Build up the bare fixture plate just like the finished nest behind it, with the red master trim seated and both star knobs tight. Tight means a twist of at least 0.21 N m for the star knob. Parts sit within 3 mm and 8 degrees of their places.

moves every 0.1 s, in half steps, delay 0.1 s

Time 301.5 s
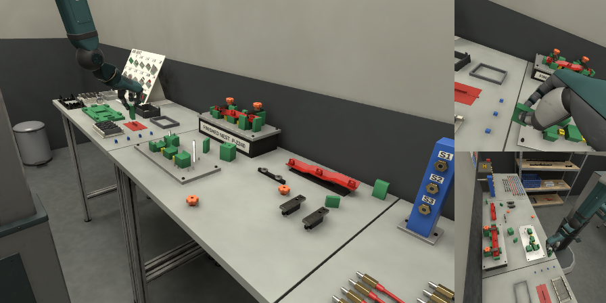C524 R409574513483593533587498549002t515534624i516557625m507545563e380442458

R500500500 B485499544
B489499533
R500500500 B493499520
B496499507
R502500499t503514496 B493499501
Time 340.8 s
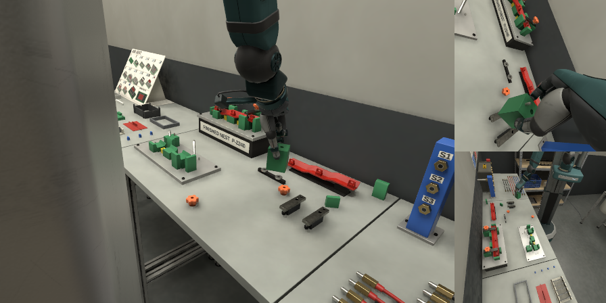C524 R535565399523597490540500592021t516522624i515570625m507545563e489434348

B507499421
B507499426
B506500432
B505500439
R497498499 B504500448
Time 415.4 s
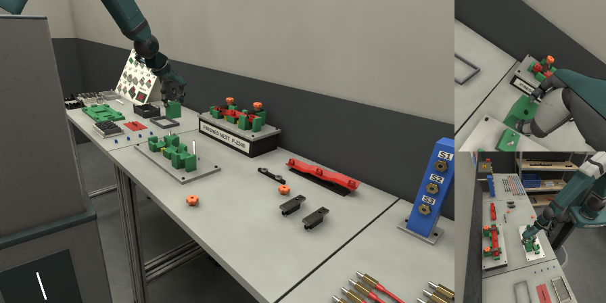C524 R450571515487599510581504559024t514519624i515572625m506545563e399451447

B479500504
B464500507
B451500510
B442499512
B438499513
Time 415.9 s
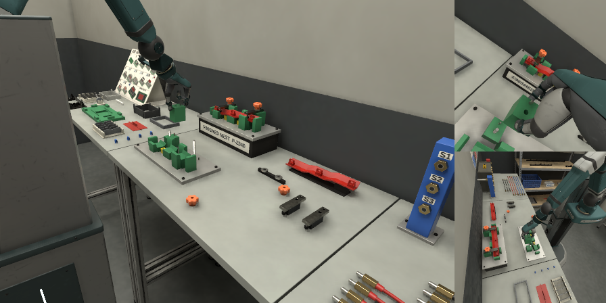C524 R458571501487599510579504561024t514519624i515572625m506545563e408451432

B438499511
B442500510
B451500509
B463500508
B479500505
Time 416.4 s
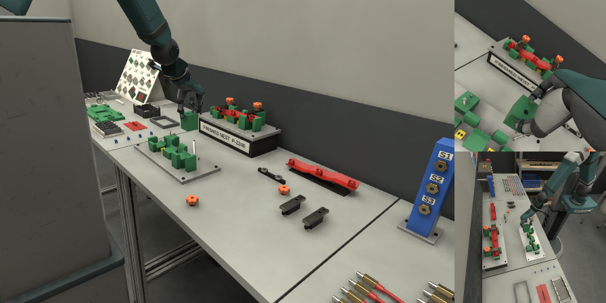C524 R470570482486599510577504564024t514519624i515572625m506545563e422451411

hold
hold
hold
hold
hold
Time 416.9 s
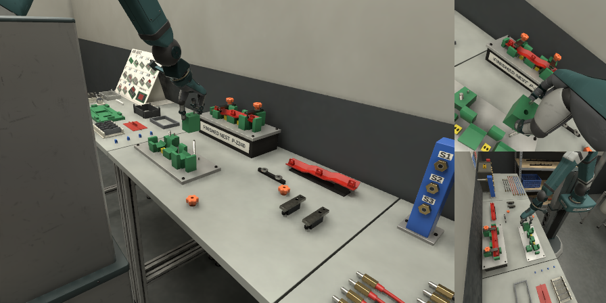C524 R471571481486599510577504564024t514519624i515572625m506545563e423451409

hold
hold
R513502479499502498500
R524506461500504496500
R519510468501504497500
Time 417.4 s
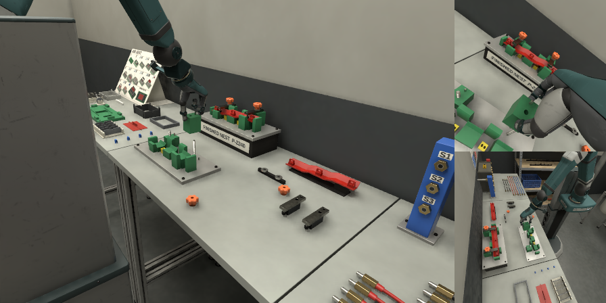C524 R474572476488599510578503562024t514519624i515572625m506545563e424450408

R506510487
R501514497
R502514499
R502512499
R500508500500500500500
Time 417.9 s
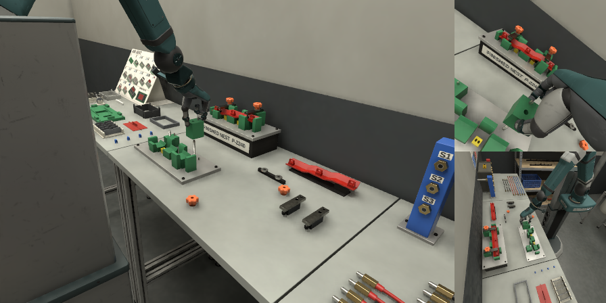C524 R474575476488599510578503562024t514519624i515572625m506545563e426452409

R500506500
R500506500
hold
hold
R500500500
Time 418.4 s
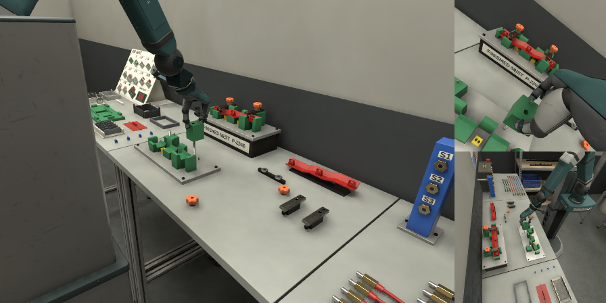C524 R474576476488599510578503562024t514519624i515572625m506545563e426452410

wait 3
R502500499
hold
R502502499
R500504500
R499504498
R500502500
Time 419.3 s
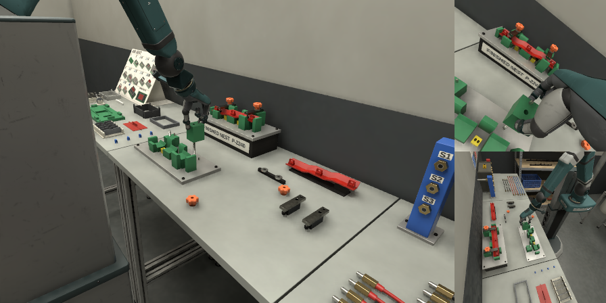C524 R474577475488599510578503562024t514519624i515572625m506545563e427453411

R502502499
R502502499
hold
R499502498
R499502498
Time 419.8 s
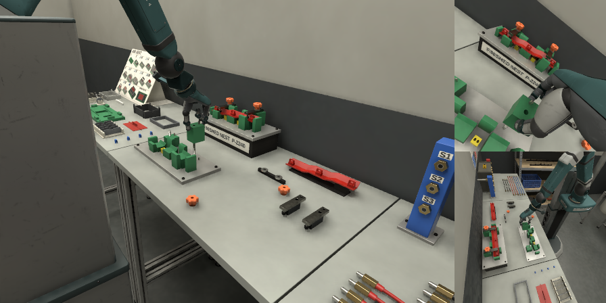C524 R475577475489599510579503562024t514519624i515572625m506545563e427453411

R499504498
R500504500
R500506500
R502508499500500500500
R502510499
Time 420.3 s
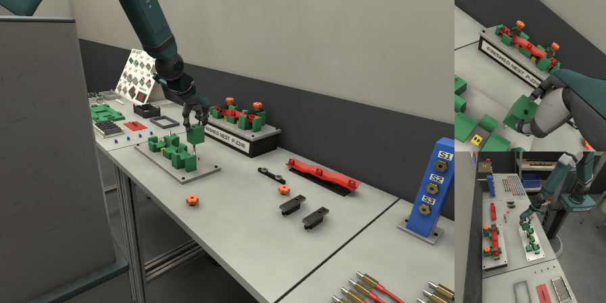C524 R475579475489599510579503562024t514519624i515572625m506545563e428454412

R500510500
R500510500
R499512498
R499512498
R500510500
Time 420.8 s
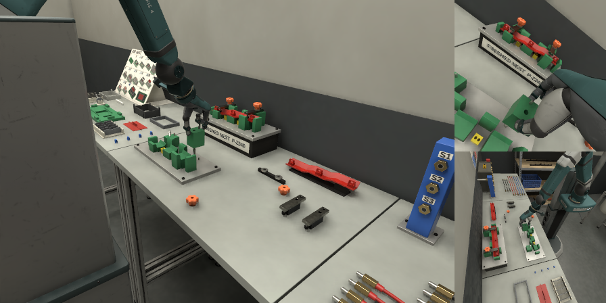C524 R475582475489599510579503562024t514519624i515572625m506545563e429455413

R500510500
R500512500
R500512500
R500512500
R500512500
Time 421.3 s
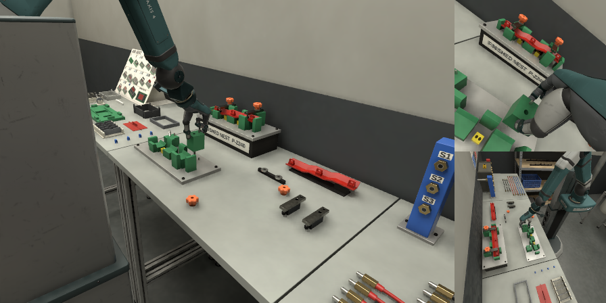C524 R475585475489599510579503562024t515519624i515572625m506545563e431457415

R499512498
R500512500
R502512499
R503512501
R502510499
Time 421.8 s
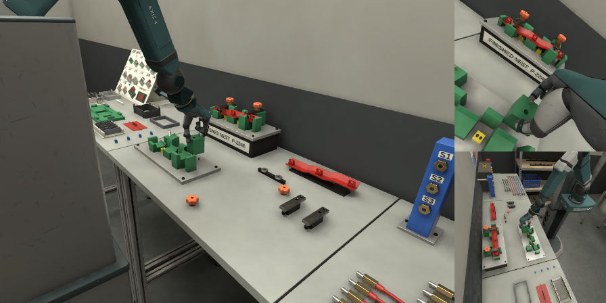C524 R475589475489599510579503562024t515519624i515572625m506545563e432459417

R500512500
R499512498
R498510501
R498510501
R500510500
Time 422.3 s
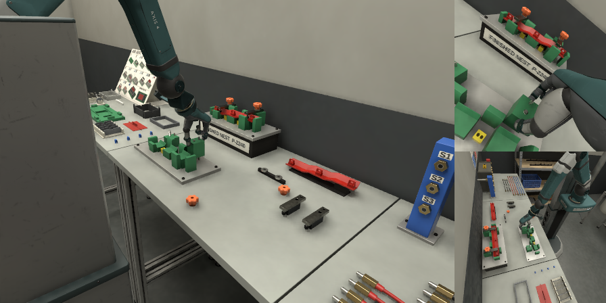C524 R475592475489599510579503562024t515519624i515572625m506545563e434461418

R500510500
R500508500
R499506498
R499506498
R499506498
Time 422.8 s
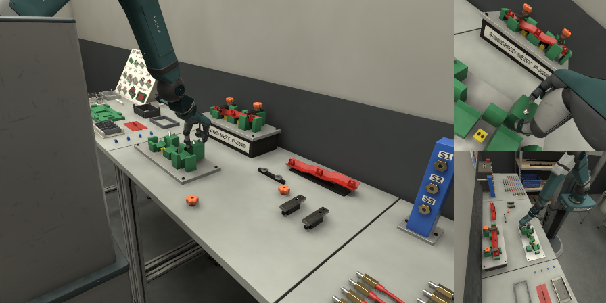C524 R475594475489599510579503562024t515519624i515572625m506545563e435462419

hold
R500502500
R500502500
hold
R500502500
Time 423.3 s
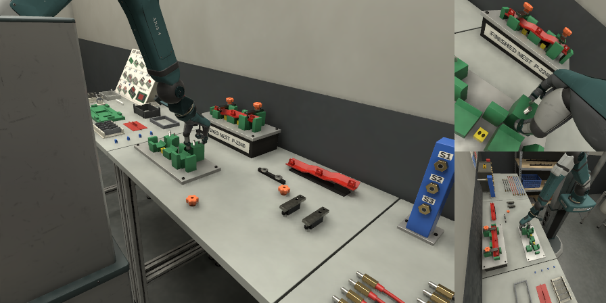C524 R475595475489599510579503562024t515519624i515572625m506545563e435463420

R500502500
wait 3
Rt500510498i501490498
Rt499500500i500499500
R501500502t500498500i500502500
Rt500496500i500504500
Rt500495500i500507500m500499503
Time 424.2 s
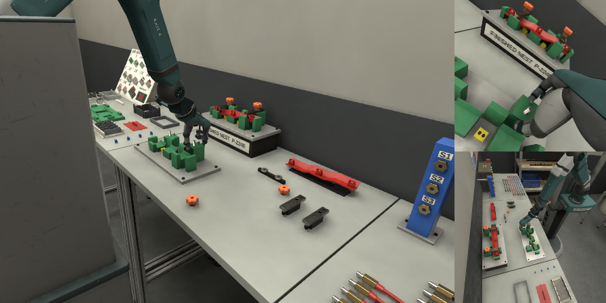C524 R475595475489599510579503562027t515517624i514574625m506545563e435464420

Rt500495500m500500506
Rt500498500m500499507
Ri501501500m500500506
Rm500500505
hold
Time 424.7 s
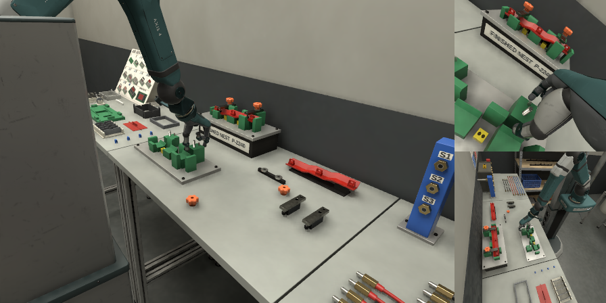C524 R475595475489599510579503562034t515513624i515581625m506544571e435463420

Rm500500502
hold
Rm500500501
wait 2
R499496498
R499490498
R500476500
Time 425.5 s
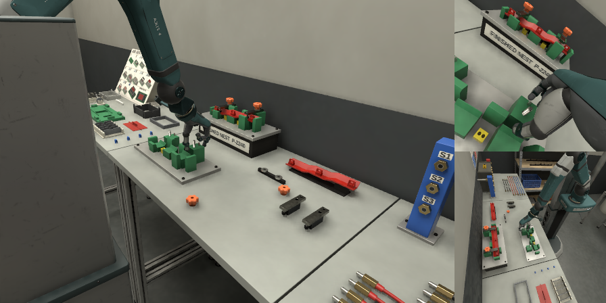C524 R475594475489599510579503562034t515513624i515580625m506544574e435463420

R500464500
R500444500
R499432498
R499430498
R499440498
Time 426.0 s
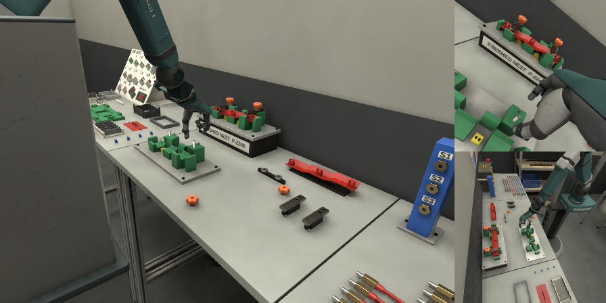C524 R475580475489599510579503562034t515513624i515580625m506544574e429454412

R500456500
R501470502
hold
R498494501
hold
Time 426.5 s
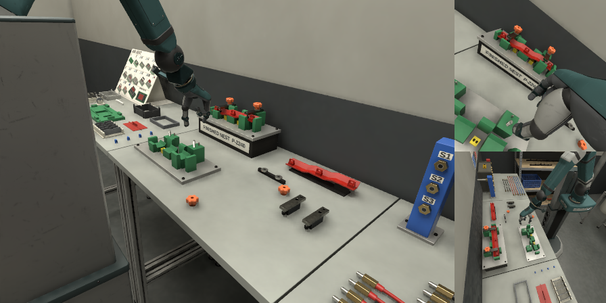C524 R474573475489599510579503562034t515513624i515580625m506544574e425451409

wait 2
Rt500498501i500504501m500500504
Rt500490501i502512501m499501520
Rt500481500i504518500m498528544
Rt501479499i505517499m498554545
Rt501484498i504512499m499553529
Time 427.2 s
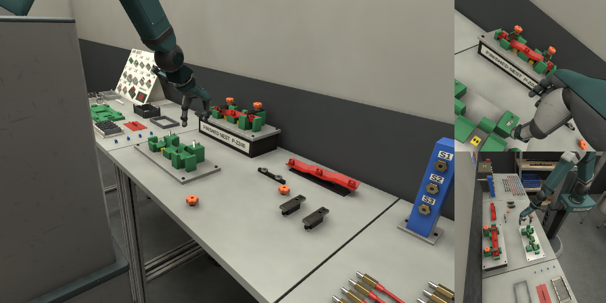C524 R474573475489599510579503562060t515500625i518595626m505555609e425451409

Ri502507498m500537508
Rm500518500
hold
Rm500504499 B499500500
B493500497
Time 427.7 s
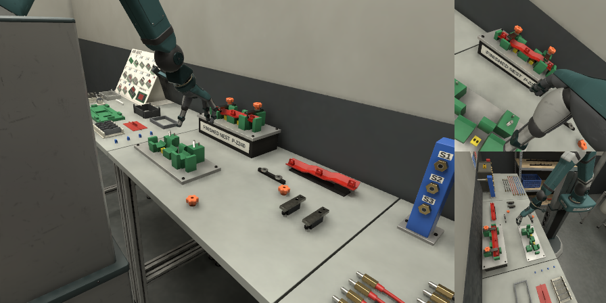C524 R474573475489599510579503562096t515488623i521601626m504606626e425451408

B480500491
B466500485
B453501481
B444501477
R500500500 B438501474
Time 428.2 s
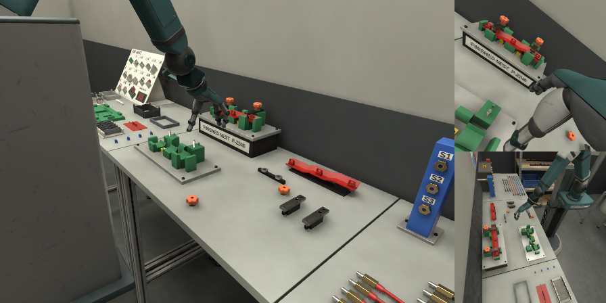C524 R492573456489599510582503557096t515488623i521601626m504606625e439451392

B436501472
B437502471
R500500500 B441501473
B450501479
B462501484
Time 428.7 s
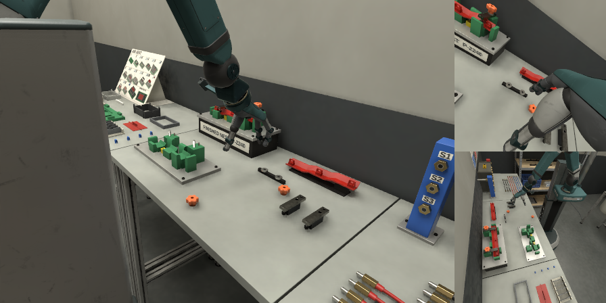C524 R516573425490599511587503550096t515488623i521601626m504607625e459451364

R498500504 B476500489
hold
hold
hold
hold
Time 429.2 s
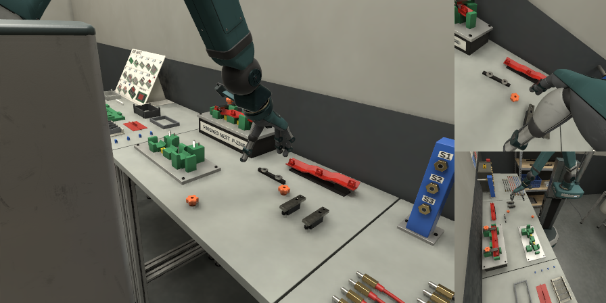C524 R522573416490599511588503548096t515488623i521601626m504607625e462451358

hold
hold
hold
R517502513501498497500t500501500i500502499m500499500
R538504526502496492500t500505501i500499500m500498500
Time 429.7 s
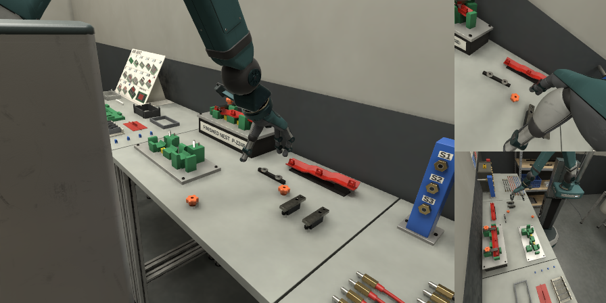C524 R522573416490599511588503548096t515488623i521601626m504606625e463452359

R563508545504494486500t500507501m500495500
R578512555505492481500t500508501i501494499m500489500
R585512559504490479500t499507500m500489500
R590512559504490479500t499511500i500495498m500491500
R590512559504492479500t500505500i500500499m500495500
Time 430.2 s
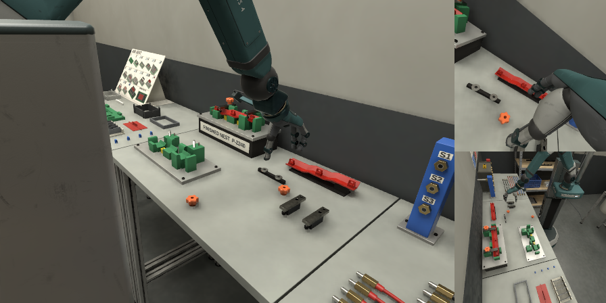C524 R540576428503599514584490554080t515498624i521592626m504595625e473462367

R587514558506492478500t500510500i500496500m500490500
R585514559506492478500t500506500i500495500m500495500
R584516558504492479500t500510500i500489500m500491500
R579530554503494482500t500504500i500495500m500495500
R570550545503496485500t500504500i500495500m500495500
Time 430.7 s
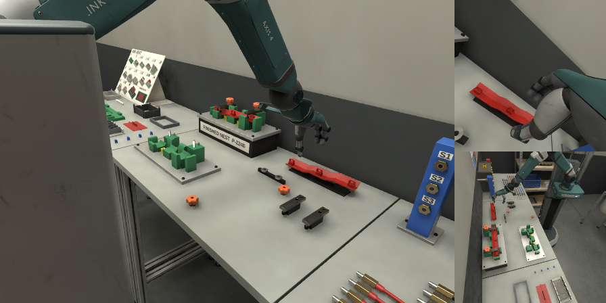C524 R564581445519596518576474559056t515512624i521583625m504583625e484479375

R551566533503498489500t500501500i500499500m500499500
R533570520t500507500i500494500m500498500
R517554509t500503500i500498500
R507532505501500497500t501510499i500493499m500495499
R504516502t500498500i500501500m500499500
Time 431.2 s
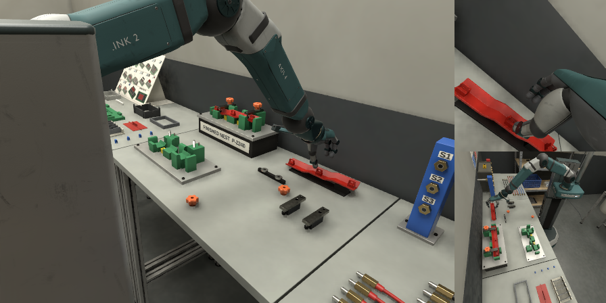C524 R573594451524595519574470560048t515516624i521579625m504580625e490495379

R500512500i500501500
R500506500
hold
hold
R500500500
R498504501
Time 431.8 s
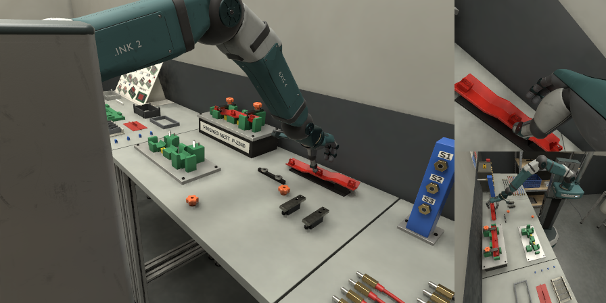C524 R573596451524595519574469560050t515514624i521579625m504580625e490496380

R498510501500500500500
R498512504
R499512503
R498512501
R497512499
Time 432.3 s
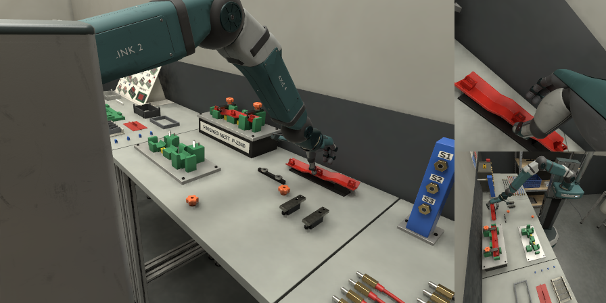C524 R572600451524595519574469560050t515514624i521579625m504580625e491498380

R498512501
R500512500
R500512500
R500512500500500500500
R498512501
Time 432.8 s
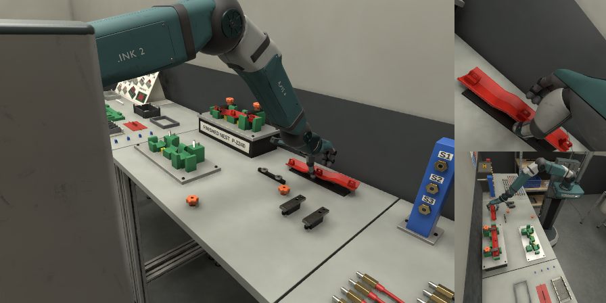C524 R572602451524595519574469560050t515514624i521579625m504580625e491500381

R498508501
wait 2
R502500499t500503500i500498500m500498500
Rm500499500
Rt500508500i500496500m500498500
Rt500505500i500495500m500495500
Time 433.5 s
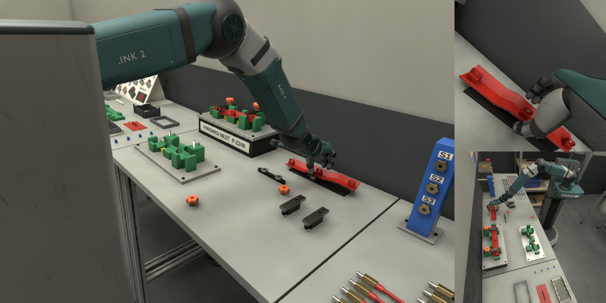C524 R572603451524595520574469560046t515517624i521578625m504578625e491501381

Rt500504500i500495500
Rt500504500i500495500m500495500
Ri500495500m500495500
Rt500499500i500501500m500495500
Rt500503500i500498500m500499500
Rt501509498i500495499m500499499
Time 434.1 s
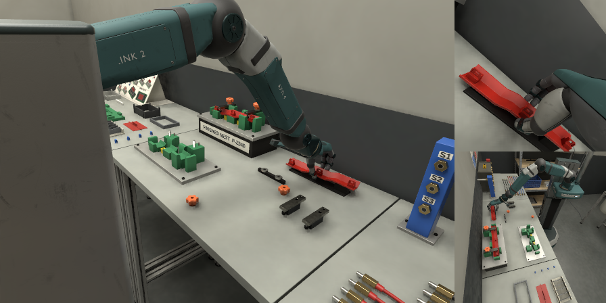C524 R572603451524595520574469560036t515520625i521572625m504572626e491501381

R500500500t501515497i500492498m500498499
Ri500492498m500497499
Rt501513497i500491498m500495499
hold
hold
